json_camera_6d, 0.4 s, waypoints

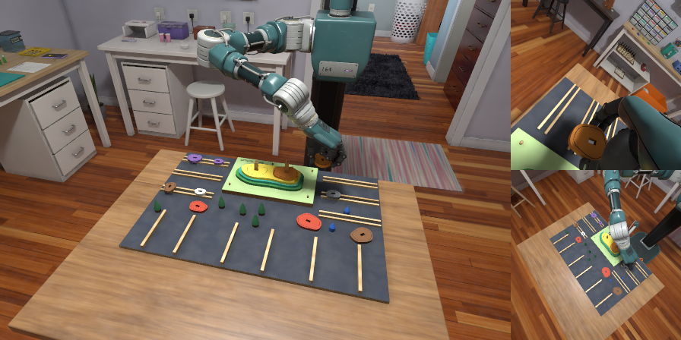R 195 -27 926, 0 80 61, 98 11 -15, 43, tips 15 18 124, 23 75 126, 6 76 125, -10 42 56, -22 42 51. Camera 667, 0 -80 -60
{"arm": {"position": [0.195, -0.027, 0.926], "rotation": [0.186, -0.596, 0.781, 0.982, 0.112, -0.149], "gripper": 0.043, "thumb": [0.015, 0.018, 0.124], "index": [0.023, 0.075, 0.126], "middle": [0.006, 0.076, 0.125], "ring": [-0.010, 0.042, 0.056], "little": [-0.022, 0.042, 0.051]}}

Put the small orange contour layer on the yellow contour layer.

{"arm": {"position": [0.154, -0.035, 0.938], "rotation": [0.605, -0.488, 0.629, 0.796, 0.362, -0.484], "gripper": 0.028, "thumb": [0.016, 0.031, 0.122], "index": [0.023, 0.068, 0.125], "middle": [0.006, 0.069, 0.123], "ring": [-0.011, 0.043, 0.056], "little": [-0.021, 0.042, 0.051]}}
